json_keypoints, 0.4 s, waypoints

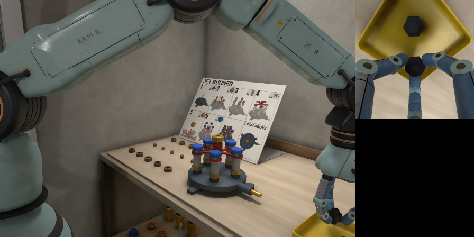R 469 -370 65, -1 1 -100, -20 98 1, 22, tips 0 -19 146, 17 10 146, -17 10 146. Camera -91 -538 379, 63 74 -23, 76 -65 0
{"arm": {"points": [470.5, -371.4, 185.0, 473.3, -391.1, 64.8, 464.8, -349.6, 65.2], "thumb": [0.0, -18.6, 146.3], "index": [16.6, 10.1, 146.2], "middle": [-16.8, 10.0, 146.2]}}

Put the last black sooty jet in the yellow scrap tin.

{"arm": {"points": [470.0, -371.6, 183.5, 471.7, -385.1, 63.5, 466.1, -357.8, 63.6], "thumb": [0.0, -8.8, 142.2], "index": [3.1, 3.6, 139.3], "middle": [-4.5, 2.2, 139.9]}}
